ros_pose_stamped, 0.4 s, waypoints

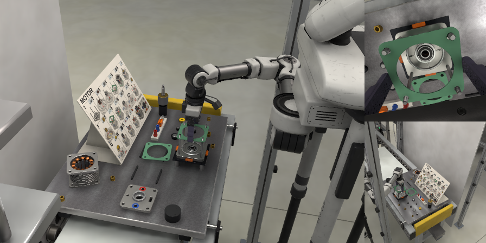R 542 -197 145, 0 0 -100, 9 100 0, 107. Base. Camera 483 979 965, 7 -83 -56, -99 -11 3
pose: {position: {x: 0.5418, y: -0.1971, z: 0.1446}, orientation: {x: 0.046, y: 0.999, z: -0.001, w: 0.002}}
gripper: {position: 0.1069}
base: {forward: 0.0000, left: 0.0000, turn_left: 0.000}

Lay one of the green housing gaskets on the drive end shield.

pose: {position: {x: 0.5423, y: -0.1965, z: 0.0886}, orientation: {x: 0.045, y: 0.999, z: 0.000, w: 0.007}}
gripper: {position: 0.0969}
base: {forward: -0.0001, left: 0.0000, turn_left: 0.000}
